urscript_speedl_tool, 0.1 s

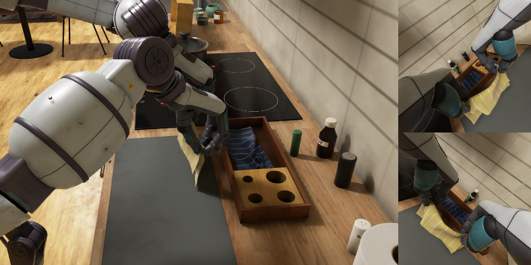R 3 458 668, 0 100 0, 93 0 37, 0, tips 20 51 151, 30 67 154, 6 66 152. L -14 454 816, -1 100 1, -99 -1 15, 0, tips 23 -48 154, 35 -62 155, 6 -59 153. Base. Camera 1483, 0 53 85, 100 0 0

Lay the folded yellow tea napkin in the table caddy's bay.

speedl(in_tool([0.050, 0.067, 0.001, 0.00, 0.00, 0.00]), a=5) # right
rq_move(255) # right
set_thumb([0.000, 0.000, 0.000]) # right
set_index([0.000, 0.000, 0.000]) # right
set_middle([0.000, 0.000, 0.000]) # right
speedl(in_tool([-0.077, -0.036, 0.006, 0.00, 0.00, 0.00]), a=5) # left
rq_move(255) # left
set_thumb([0.000, 0.000, 0.000]) # left
set_index([0.000, 0.000, 0.000]) # left
set_middle([0.000, 0.000, 0.000]) # left
set_base([0.000, 0.000, 0.00])
